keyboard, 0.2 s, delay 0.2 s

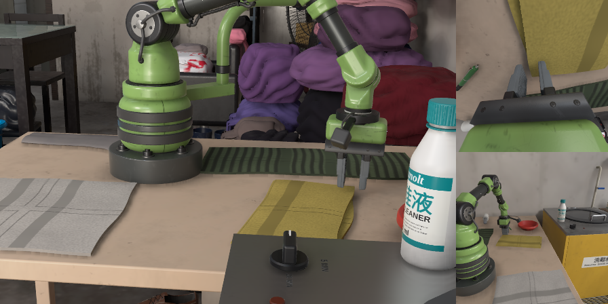R 215 326 955, -1 100 0, -97 -1 25, 24. Camera 1110, 0 28 96, 100 -1 0

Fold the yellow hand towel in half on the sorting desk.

> r23 z27
